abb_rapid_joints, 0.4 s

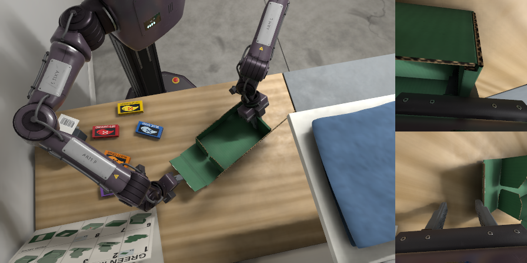R joints 94 62 -115 81 -56 32 119, 516 -320 43, 4 50 -86, 7 86 50, 54. L joints 90 24 -112 93 -54 -27 151, 572 66 21, 48 -4 -88, 8 100 0, 10. Torso joints 753. Base. Camera 679 -382 1054, -23 24 -94, 71 71 1
T_ROB_R: MoveAbsJ [94.0,62.3,-114.7,80.9,-55.5,32.3,118.5], vmax, fine, tool0;
T_ROB_R: g_MoveTo 54.3;
T_ROB_L: MoveAbsJ [89.7,24.3,-111.8,93.0,-54.4,-27.2,150.6], vmax, fine, tool0;
T_ROB_L: g_MoveTo 9.8;
Set_torso [752.6];
Set_base [0.0,0.0,0.0];

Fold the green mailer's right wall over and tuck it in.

T_ROB_R: MoveAbsJ [91.9,63.3,-112.3,82.7,-52.8,34.0,120.9], vmax, fine, tool0;
T_ROB_R: g_MoveTo 54.5;
T_ROB_L: MoveAbsJ [88.7,24.0,-112.8,92.7,-52.5,-29.3,150.4], vmax, fine, tool0;
T_ROB_L: g_MoveTo 9.4;
Set_base [0.0,-0.1,0.0];
